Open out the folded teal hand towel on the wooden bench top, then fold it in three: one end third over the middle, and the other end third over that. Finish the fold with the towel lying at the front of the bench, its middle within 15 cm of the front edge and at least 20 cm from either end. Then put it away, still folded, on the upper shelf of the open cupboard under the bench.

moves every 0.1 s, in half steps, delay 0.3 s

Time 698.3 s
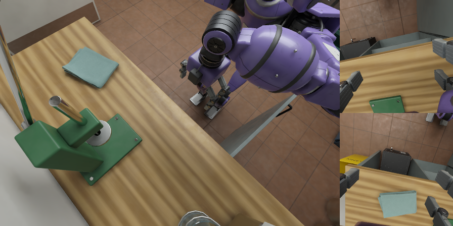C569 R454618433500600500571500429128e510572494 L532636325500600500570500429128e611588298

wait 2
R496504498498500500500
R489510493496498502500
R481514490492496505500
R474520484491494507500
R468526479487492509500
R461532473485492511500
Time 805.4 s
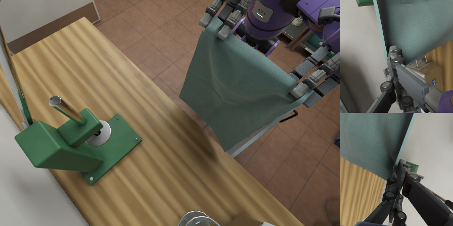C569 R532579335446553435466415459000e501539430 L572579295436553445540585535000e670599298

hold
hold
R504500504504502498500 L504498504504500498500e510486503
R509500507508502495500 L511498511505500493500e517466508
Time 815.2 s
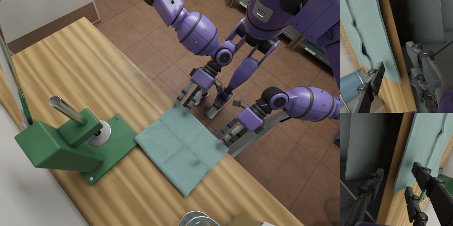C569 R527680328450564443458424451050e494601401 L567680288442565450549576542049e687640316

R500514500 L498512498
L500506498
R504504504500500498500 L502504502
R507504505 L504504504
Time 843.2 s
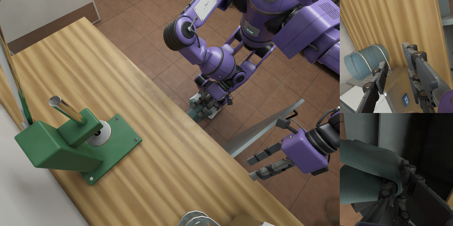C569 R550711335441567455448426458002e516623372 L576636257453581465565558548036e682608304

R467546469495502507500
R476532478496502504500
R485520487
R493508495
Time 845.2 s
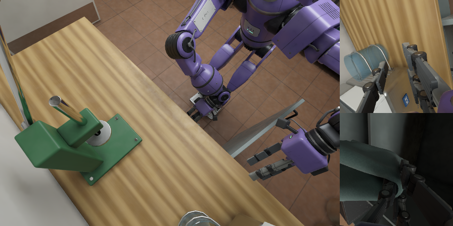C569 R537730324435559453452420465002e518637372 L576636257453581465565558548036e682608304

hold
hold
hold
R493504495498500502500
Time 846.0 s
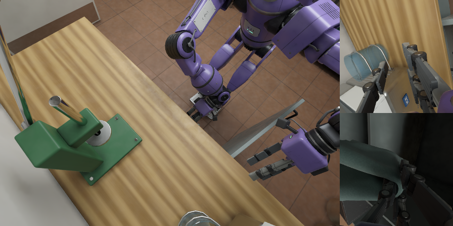C569 R536731323434558452453419466002e519638372 L576636257453581465565558548036e682608304

R456526458495500507500
R456526460495500507500
R458524462494500505500
R460522462496500504500
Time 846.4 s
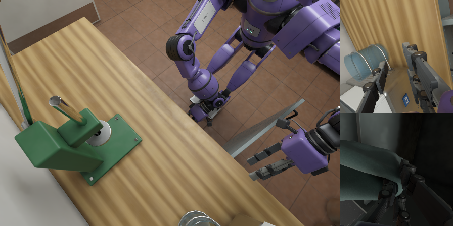C569 R528736315431554451457416469002e520641372 L576636257453581465565558548036e682608304

R462520461496498504500
R462520463
R463518465498500502500
R463518465498500502500
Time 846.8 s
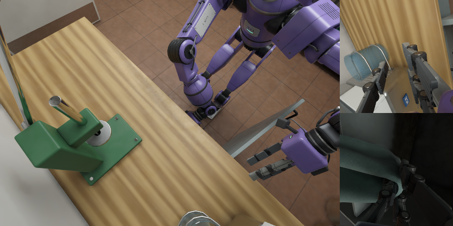C569 R518741306429549450460413471002e522647373 L576636257453581465565558548036e682608304

R465520465496498502500
R467522467496498502500
R469524471498500502500
R471520473
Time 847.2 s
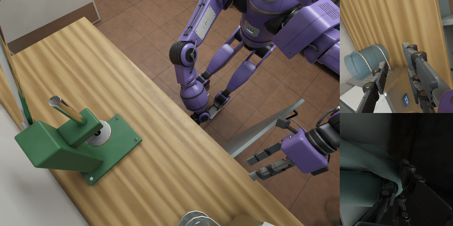C569 R511745299428548449461412472002e523650373 L576636257453581465565558548036e682608304

R474520474
R482516480
R489510489498498502500
R495504494
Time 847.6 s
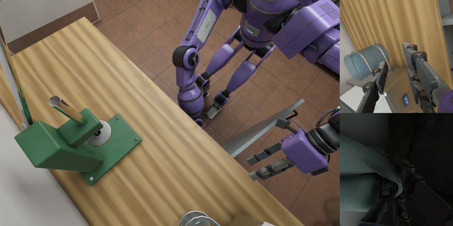C569 R503750291427546449463411474002e529658374 L576636257453581465565558548036e682608304

R498502500500500500500
R500500500
hold
hold
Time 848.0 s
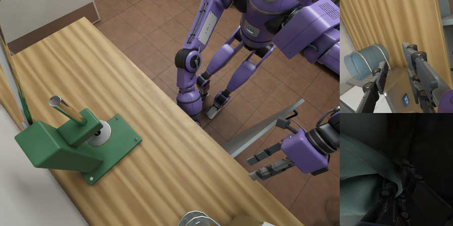C569 R501752289427545448464411474002e530661375 L576636257453581465565558548036e682608304

R507492507
R515482515
R526466524502500498500e473450490
R535454535504500496500
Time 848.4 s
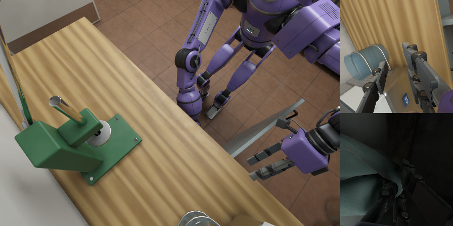C569 R501752289428545448463411474002e530661374 L576636257453581465565558548036e682608304

R546446546503500494500
R557446555503502494500
R564450562505502493500
R568458566505500493500
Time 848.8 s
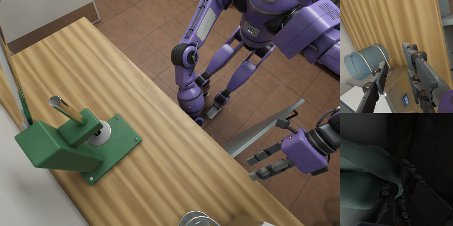C569 R508744296429548448461412472002e522647373 L576636257453581465565558548036e682608304

R570462566506500495500e493462495
R571466568506500495500e501468492
R570462566507500493500
R568456564507500491500
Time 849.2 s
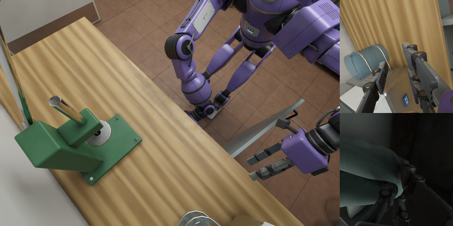C569 R522734310432553449457416469002e517637373 L576636257453581465565558548036e682608304

R564448558507498491500
R561440555507496491500
R559432551509494491500e500450496
R554426545509494491500
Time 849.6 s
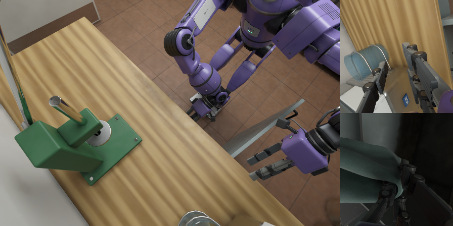C569 R535726322436559451453419465002e517632372 L576636257453581465565558548036e682608304

R546420536507496491500
R537414529507496493500
R526408518506496495500
R517402506504494498500e487420515
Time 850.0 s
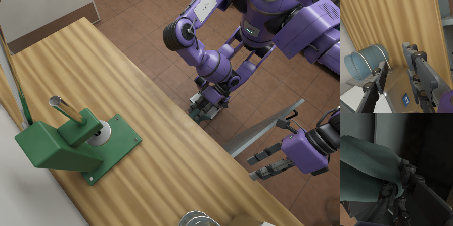C569 R548712333442566452449425458002e515622372 L576636257453581465565558548036e682608304

R508396499502494498500e488414521 Le500500500
R506394495502496498500e485414530
R504396496502496498500e487422533
R499396494502496500500e485426538
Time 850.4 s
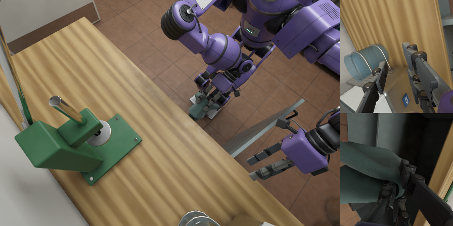C569 R554689338447570451448428453002e513603376 L576636257453581465565558548036e682608304

R491396489e484426544
R481402488500498502500e481434550
R468404483498498502500e477444556
R460408478496498502500e476450561
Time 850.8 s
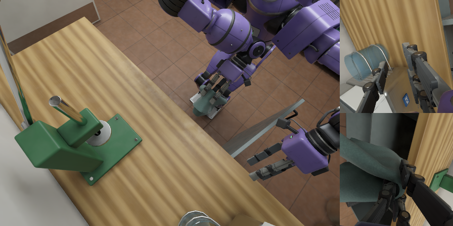C569 R554669337449571451449429451002e510590382 L576636257453581465565559548036e682608304

R454412476496500504500e477456558
R450414477496500504500e479466556
R441430475495502507500e477476552
R431448474493502507500e476490546
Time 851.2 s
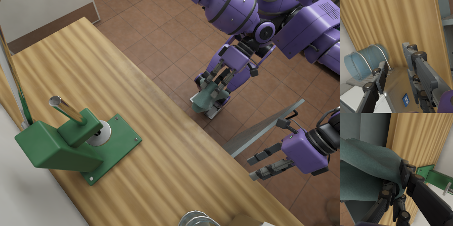C569 R548648333449570449450428451002e505577394 L576636257453581465565558548036e682608304

R419472473493504509500e472504541
R411488474493506509500e471514535
R413502476493506509500e473520529
R424504479493506507500e476518524
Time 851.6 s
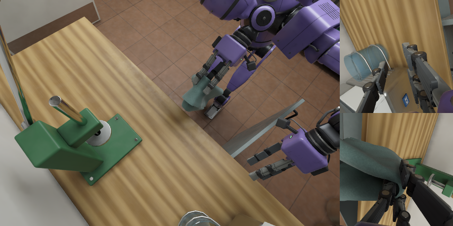C569 R536633328446566448453425454002e500572405 L576636257453581465565558548036e682608304

R445506487
R467504493498502504500
R486502495498502502500
R496500498
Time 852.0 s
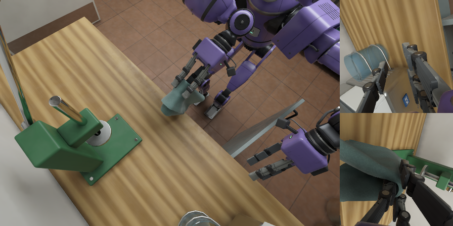C569 R517632322440560447455420460002e494576412 L576636257453581465565558548036e682608304

hold
hold
hold
hold
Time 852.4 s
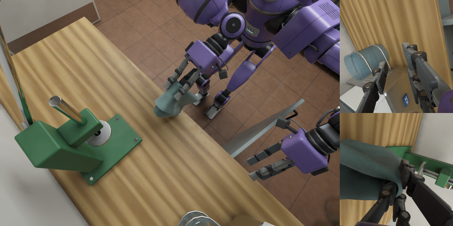C569 R513632321439559447455419462002e493577413 L576636257453581465565558548036e682608304

hold
hold
hold
hold
